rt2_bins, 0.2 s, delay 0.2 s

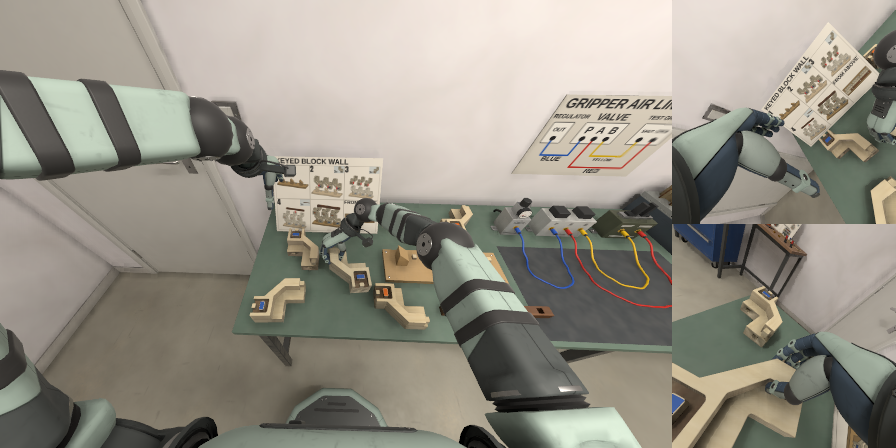R 533 21 106, -26 -1 -96, -4 100 0, 21, tips 9 20 104, 22 52 105, 4 54 105, -10 56 103. L 541 156 385, 0 0 -100, -100 0 0, 81, tips 13 10 103, 18 -89 104, 3 -89 105, -11 -90 102. Base. Camera 135 2 728, 66 1 -75, 2 -100 0

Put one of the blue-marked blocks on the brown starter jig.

0 126 127 135 128 128 128 241 128 128 128 129 127 127 128 128 128 128 128 128 128 128 128 128 128 128 0 128 128 128 128 128 128 128 128 128 128 128 128 128 128 128
